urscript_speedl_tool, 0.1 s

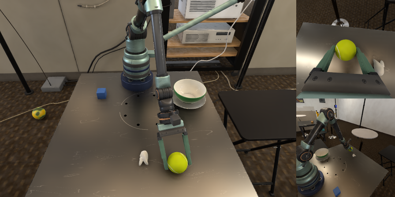R 96 539 318, 19 76 -62, -98 13 -15, 65. Camera 570, 0 64 77, 100 0 0

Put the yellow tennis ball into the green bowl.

speedl(in_tool([0.020, -0.006, -0.033, 0.03, -0.01, -0.03]), a=5)
rq_move(54)
